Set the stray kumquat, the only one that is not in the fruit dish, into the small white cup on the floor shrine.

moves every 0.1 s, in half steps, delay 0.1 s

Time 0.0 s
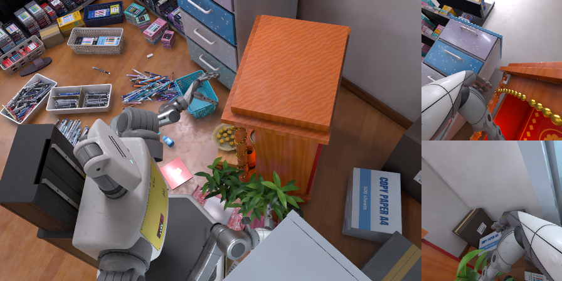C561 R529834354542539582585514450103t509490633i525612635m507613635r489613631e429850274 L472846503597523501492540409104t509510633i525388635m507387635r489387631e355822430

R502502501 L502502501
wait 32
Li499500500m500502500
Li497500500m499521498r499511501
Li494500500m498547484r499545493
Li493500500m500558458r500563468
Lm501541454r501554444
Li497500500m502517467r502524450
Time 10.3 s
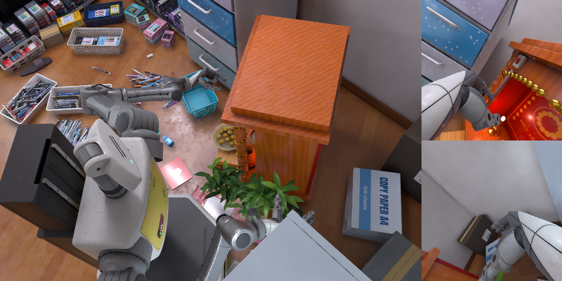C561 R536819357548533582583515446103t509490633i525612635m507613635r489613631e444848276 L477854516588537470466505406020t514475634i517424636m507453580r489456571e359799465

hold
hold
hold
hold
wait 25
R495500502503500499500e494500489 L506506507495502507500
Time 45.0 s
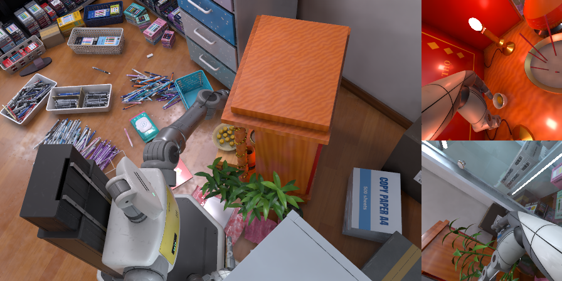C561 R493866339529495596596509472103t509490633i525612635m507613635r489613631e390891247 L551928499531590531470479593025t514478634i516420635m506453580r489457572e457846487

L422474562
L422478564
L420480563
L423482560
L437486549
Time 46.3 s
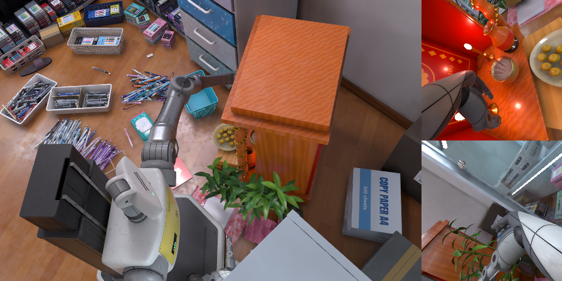C561 R493866339529495596595509472103t509490633i525612635m507613635r489613631e390891247 L524919520531590530470479593025t514478634i516420635m506453580r489457572e435835496

hold
hold
hold
L501504503
hold
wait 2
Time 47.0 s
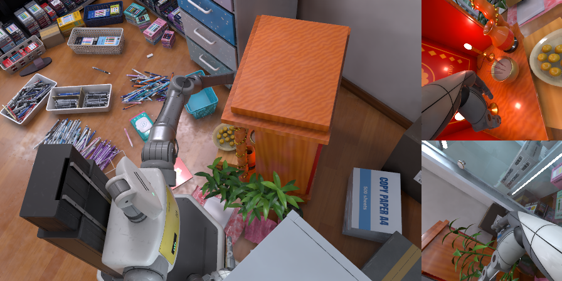C561 R493866339529495596595509472103t509490633i525612635m507613635r489613631e390891247 L524918520531590530470479593025t514478634i516420635m506453580r489457572e435835496

hold
hold
hold
hold
hold
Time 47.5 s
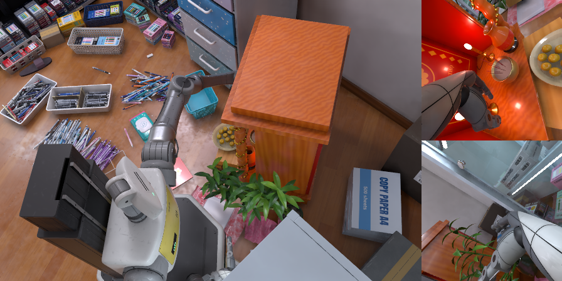C561 R493866339529495596595509472103t509490633i525612635m507613635r489613631e390891247 L524919520531590530470479593025t514478634i516420635m506453580r489457572e435835496

done
